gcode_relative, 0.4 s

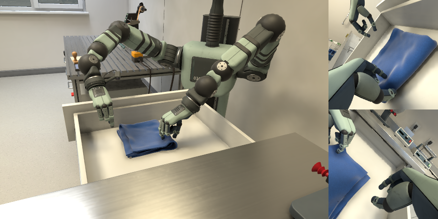R 641 -182 852, 2 22 -98, 70 69 17, 10, tips 13 23 104, 13 56 105, 5 36 62, -8 34 56. L 558 -13 801, 5 -7 -100, -70 71 -8, 17, tips 12 -19 105, 13 -60 106, 6 -36 63, -8 -34 55. Camera 1155 200 1221, -83 -32 -45, -38 92 4

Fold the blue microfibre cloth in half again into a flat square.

T1 G91 G1 X0.0 Y0.0 Z0.0 A0.0 B0.0 C0.0 S10.3
T2 G91 G1 X1.1 Y-0.4 Z13.2 A0.0 B0.0 C0.0 S32.7
T2 M100 (thumb) -0.1 7.6 0.0
T2 M100 (index) 0.0 -6.9 0.0
